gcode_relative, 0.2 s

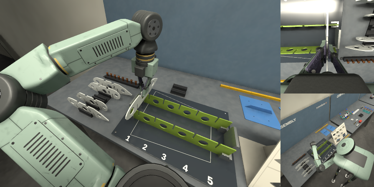R 578 99 144, 0 1 -100, 23 97 1, 4. Base. Head 15 43. Camera 236 22 457, 70 19 -69, 26 -97 0

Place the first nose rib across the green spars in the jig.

G91 G1 X-0.2 Y-4.8 Z-4.7 A-0.3 B-0.2 C1.6 S0.0
